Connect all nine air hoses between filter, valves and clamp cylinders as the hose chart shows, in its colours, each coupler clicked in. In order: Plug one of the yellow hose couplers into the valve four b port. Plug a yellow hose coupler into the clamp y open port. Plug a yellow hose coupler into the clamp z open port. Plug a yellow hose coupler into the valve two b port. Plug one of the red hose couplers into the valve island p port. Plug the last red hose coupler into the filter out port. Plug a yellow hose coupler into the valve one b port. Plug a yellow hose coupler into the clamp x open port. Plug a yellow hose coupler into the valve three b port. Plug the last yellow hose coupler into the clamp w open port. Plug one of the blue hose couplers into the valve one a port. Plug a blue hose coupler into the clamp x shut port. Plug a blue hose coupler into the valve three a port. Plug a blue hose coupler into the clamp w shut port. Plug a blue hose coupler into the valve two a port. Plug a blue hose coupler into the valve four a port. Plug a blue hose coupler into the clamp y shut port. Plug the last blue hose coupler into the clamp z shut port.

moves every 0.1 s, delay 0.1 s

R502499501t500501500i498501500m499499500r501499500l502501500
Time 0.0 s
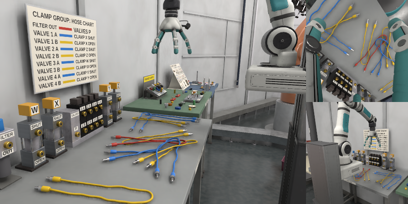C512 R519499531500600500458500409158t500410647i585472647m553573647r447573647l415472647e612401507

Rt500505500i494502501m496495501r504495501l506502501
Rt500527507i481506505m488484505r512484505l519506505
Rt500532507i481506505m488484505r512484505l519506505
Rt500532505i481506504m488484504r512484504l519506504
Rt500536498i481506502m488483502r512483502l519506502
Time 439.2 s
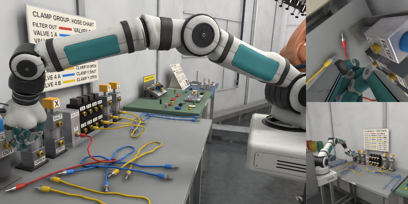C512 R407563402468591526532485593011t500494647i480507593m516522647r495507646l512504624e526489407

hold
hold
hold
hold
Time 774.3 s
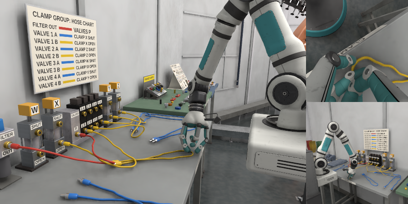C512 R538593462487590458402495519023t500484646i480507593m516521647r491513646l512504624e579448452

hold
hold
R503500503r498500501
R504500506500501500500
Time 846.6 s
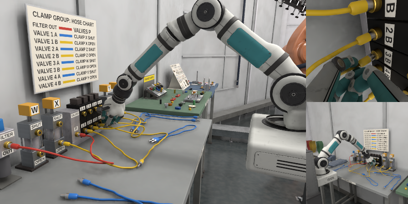C512 R444583509457585530502468595014t500490648i480507593m516521646r495508647l512504624e545469454

R497499501
R497498502
R496498502t500504498
R495499502
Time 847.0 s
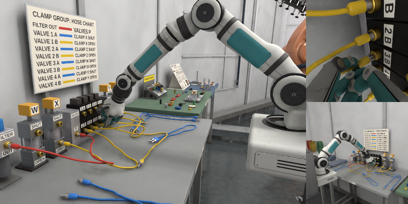C512 R444583510457586529502468595014t500490648i480507593m516521646r493507647l512504624e544470454

R495499502t500507495
Rt500510493
Rt500512492r508498497
Rt500516490r511498497
Rt500519488r514497496
Rt500522486r516498495
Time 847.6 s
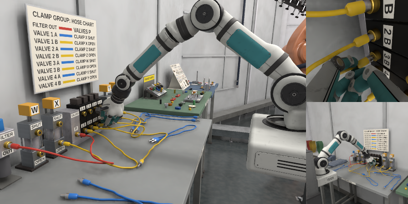C512 R443584510458586529502468595015t500489647i480507593m516521646r493506646l512504624e544470454

R496498502t500521487r517498495
R495498502t500520488r518497494
R494497503
R493497503
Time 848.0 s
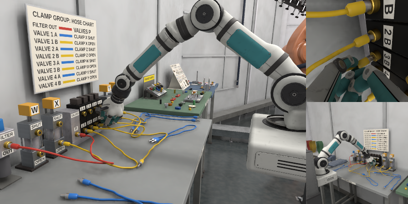C512 R443584509458586529501468595014t500490648i480507593m516521646r493506647l512504624e544470454

R491497504
hold
R491498504t500503497r505499497
R493499503t500499499r507499496
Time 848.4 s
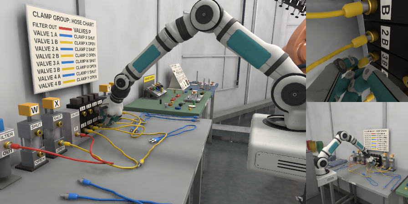C512 R442583510458586529501468595014t500490649i480507593m516521646r493506647l512504624e543471455

R493499503t500497499r510500495
Rt500500498r514499493
Rt500505496r517498493
Rt500512493r517497494
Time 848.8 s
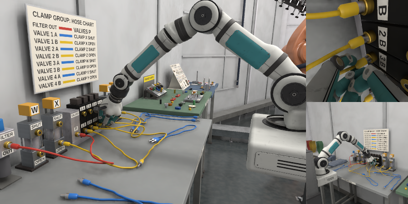C512 R441583511458586529502468595017t500486648i480507593m516521646r492505645l512504624e543472455

hold
R498497500
R499498500t500512494r504499499
R500498500t500520488r507499499
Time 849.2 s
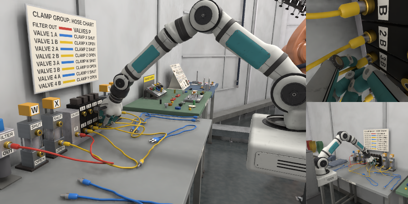C512 R442583510457586529502468595015t500488647i480507593m516521646r493506646l512504624e543471455

R502498500t500526483r510498498
R503498500t500526482r512496496
R503498500t500526483r513495495
R504499500t500523485r514493493
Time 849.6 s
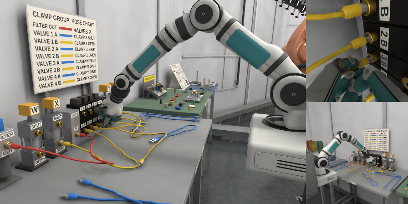C512 R442583509457585529502468595014t500492647i480507593m516521646r494509648l512504624e544470454

R505499500
R505499501
Rt500494500r504491494
Rt500487503r505488492
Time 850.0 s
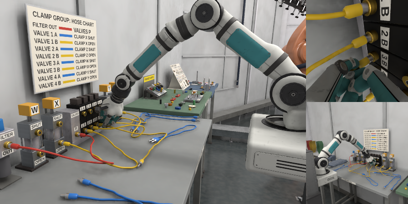C512 R443583509456585530502468595014t500492648i480507593m516521646r494510648l512504624e544470454

Rt500485503r506486491
Rt500499498r507485489
Rt500511494r501496498
Rt500514494r499501501
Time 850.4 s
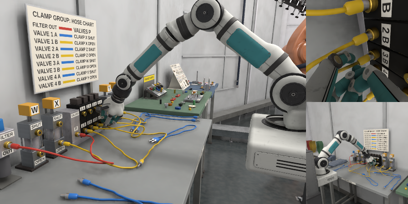C512 R443583510457585530502468595014t500483648i480507593m516521646r499502643l512504624e544469454

Rr498503502
Rt500510496r498502502
Rt500505497r496504503
Rt500497498r493507502
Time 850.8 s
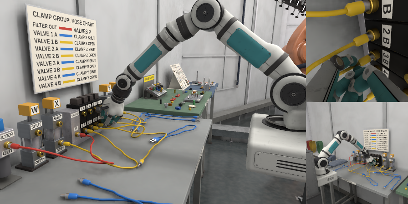C512 R443583509457585530502468595014t500487648i480507593m516521646r498506644l512504624e544469454

Rr493507502
Rt500498498
Rt500501498
Rt500502499
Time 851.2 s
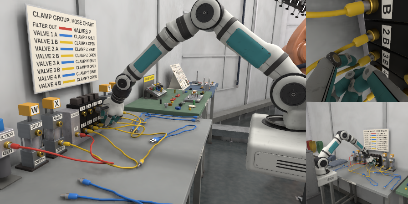C512 R443583510457585530502468595021t500486645i480507593m516521646r491512646l512504624e544469454

Rr499501500
Rt500500501
Rt500499501
Rt500498501
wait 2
R501498500
R502496500t500499501
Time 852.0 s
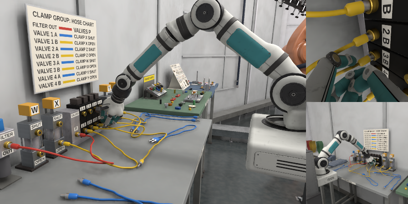C512 R443583510457585530502468595022t500485646i480507593m516521646r491513646l512504624e544469454

R502494500
R503492500
R504489499
R505485499
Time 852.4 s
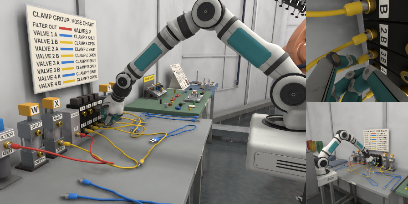C512 R444581509457585530502468595023t500484647i480507593m516521646r490513646l512504624e545468454

R507481498
R510478496
R514476495
R518476494
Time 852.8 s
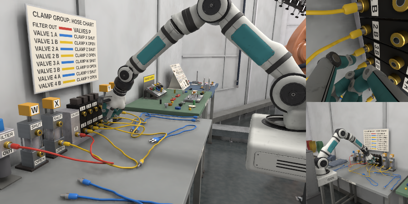C512 R447572508457585530502468595023t500484647i480507593m516521646r490513646l512504624e552461451

R520481493500498498500
R520487492500495496500
R519493490500492493500
R519497488500489491500
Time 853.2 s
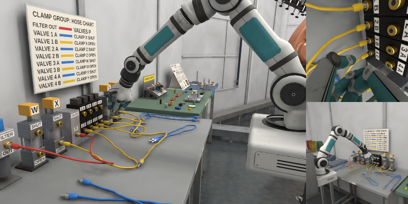C512 R454566505458586528497468595023t500484647i480507593m516521646r490513646l512504624e557456448

R518499485499487491500
R518500484499486491500
R518500483498485491500
R518499483498485491500
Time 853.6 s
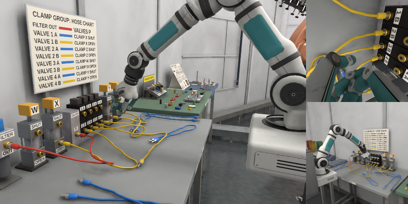C512 R462565498465591521475470592023t500484647i480507593m516521646r490513646l512504624e561453446

R517499483497485492500
R516499482496484493500
R516499481496484493500
R516499481496484494500
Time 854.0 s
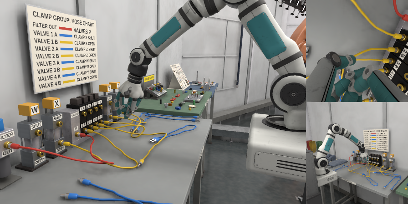C512 R470565489474596508448479583023t500484647i480507593m516521646r490513646l512504624e564451444

R515499481496484495500
R515499481495484496500
R515499479494483496500
R515499479494483497500
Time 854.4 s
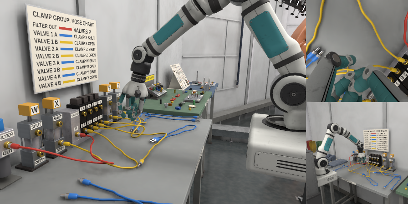C512 R477565479480598496428488568023t500484647i480507593m516521646r490513646l512504624e567450443

R513499480494484498500
R513500480494484499500
R512500480493484500500
R512499479493484501500
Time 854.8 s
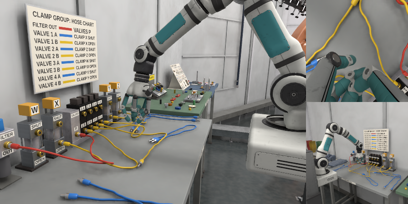C512 R482566470486597483413495549023t500484647i480507593m516521646r490513646l512504624e568449442

R511499479493484501500
R511500479493484502500
R510501480492484503500
R510503480492485503500
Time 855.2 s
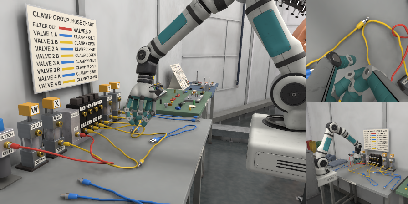C512 R487566460489595470404497526023t500484647i480507593m516521646r490513646l512504624e569448442

R509506481493486504500
R509510482493487504500
R507516486494490504500
R504521490496493503500
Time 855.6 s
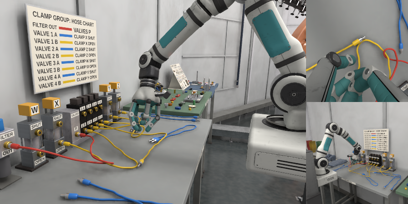C512 R490569451491590458400493506023t500484647i480507593m516521646r490513646l512504624e567450443

R502524494
R501526496499499500500
R500523497
R500520498
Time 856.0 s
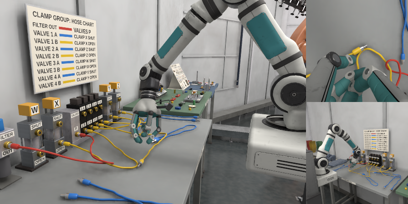C512 R490581448492589455400492501023t500484647i480507593m516521646r490513646l512504624e560454445

R501515498500500501500
R501511498
R501507499
R501504499
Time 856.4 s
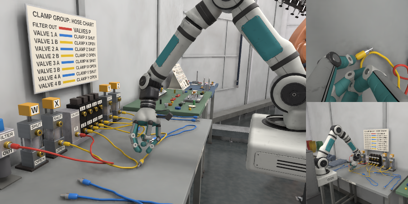C512 R490587447491589455400491501023t500484647i480507593m516521646r490513646l512504624e558456446

hold
hold
hold
R500500500500499500500
R500502499
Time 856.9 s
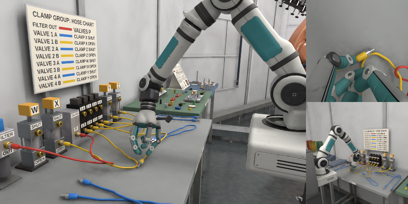C512 R490588447491589455400491501023t500484647i480507593m516521646r490513646l512504624e557456446

R499504498500498499500
R499504497500497499500
R499504497500496499500
R500505498
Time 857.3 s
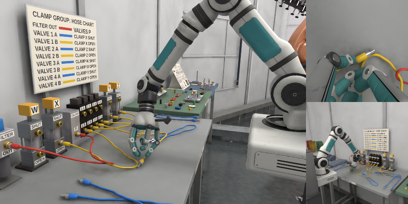C512 R489590446494589455400492497023t500484647i480507593m516521646r490513646l512504624e554458447

R500504499500499500500
R501503500
R501503500
R502503501
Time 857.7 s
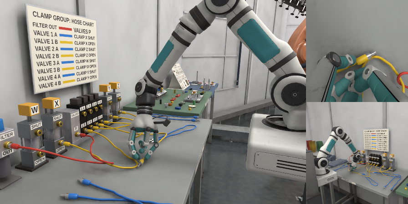C512 R489592445495589455400493496023t500484647i480507593m516521646r490513646l512504624e553459447

hold
R501501500
R501500500
Rr500500501
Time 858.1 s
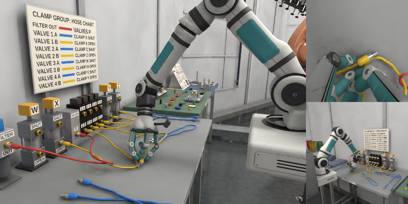C512 R489593445495589455400492496022t500484647i480507593m516521646r491513646l512504624e552459447

Rr499501502
hold
Rr498502502
R501501499r497503502
Rr496503502
R502501499r495504502
Rr494505502
Rr493505502
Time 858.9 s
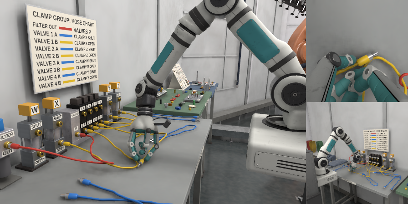C512 R489593445495589455400492496023t500484647i480507593m516521646r491513646l512504624e553459447

Rr493505502
Rt500508500r497501502
Rr504492499
hold
hold
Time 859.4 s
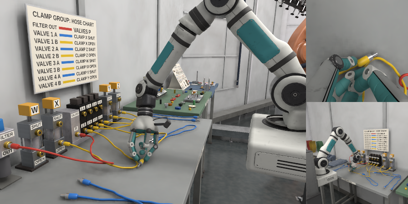C512 R489593445495589455400492496017t500490647i480507593m516521646r492511646l512504624e552459447

Rt500502499r501496499
Rr502495499
Rt500504498r502495499
Rt500507496r502495499
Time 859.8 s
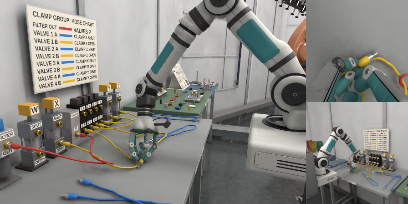C512 R489593445495589455400493496014t500490647i480507593m516521646r494507646l512504624e552459447

Rt500511492r502495498
Rt500510493r503495498
Rt500510493r503494498
Rt500512492
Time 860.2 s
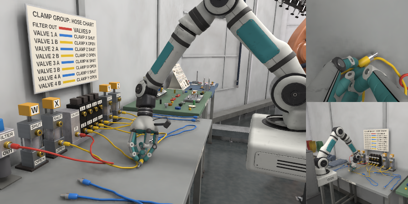C512 R489593445495589455400493496013t500490647i480507593m516521646r494506646l512504624e552459447

Rt500513491r503494498
Rr503494498
R501499500t500510494
R501497500t500511493r503494498
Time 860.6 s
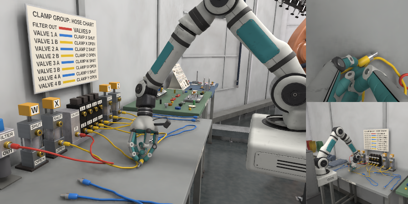C512 R489593445495589455400492496013t500489647i480507593m516521646r495505647l512504624e552459447

R501496500t500509494
R502495500t500506496
R502494500
R501494501t500504497
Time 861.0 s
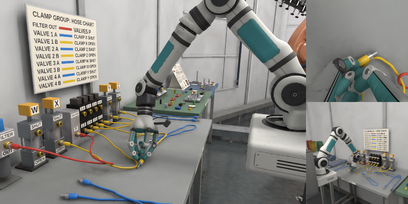C512 R489592445495589455400493496011t500493645i480507593m516521646r494506648l512504624e554458446

R500495501
R500496500
R501497500
hold
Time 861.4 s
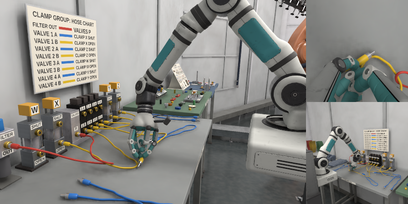C512 R489590445495589455400492496011t500493645i480507593m516521646r494505648l512504624e554458446

hold
hold
Rt500504498
hold
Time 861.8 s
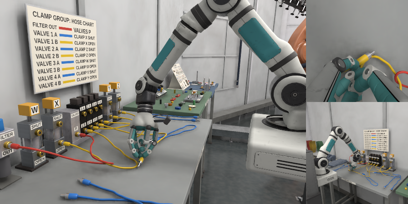C512 R489590445495589455400493496011t500493645i480507593m516521646r494505648l512504624e554458446

hold
R501497500t500503498
R501496501
R501495501500501500500
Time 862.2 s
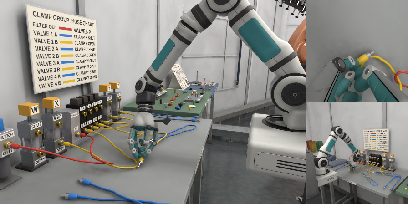C512 R489589445495589455400493496011t500493645i480507593m516521646r494505648l512504624e555458446

R499494501500502500500
R498495502500503501500t500503499
R497497503500503501500t500502499
R495498503500503501500
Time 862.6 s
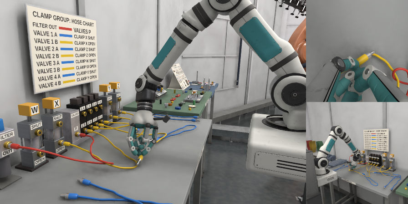C512 R488588445494589455400492498011t500493645i480507593m516521646r494505648l512504624e555457446

R494499504500504501500t500501499
R494499504500504501500
R495499504500504501500t500502500r503494497
R497501503
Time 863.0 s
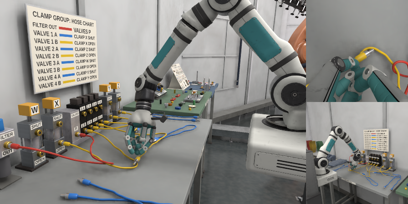C512 R485588447490589455401491505010t500492645i480507593m516521646r495502647l512504624e555457446

R498503502501501501500
R499504501
R501504500500500501500
R501503500500500501500
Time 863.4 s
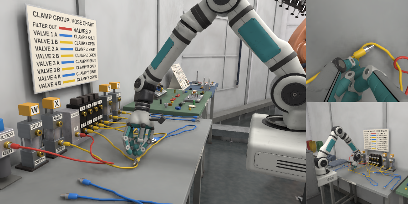C512 R484589448488589456401490506010t500492646i480507593m516521646r495502647l512504624e554458447

R501502501
hold
hold
R502498500
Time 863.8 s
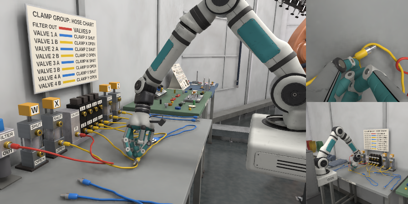C512 R484590448488589456401489506010t500492646i480507593m516521646r495502647l512504624e554459447

hold
R503497500
R503497500
R503498500
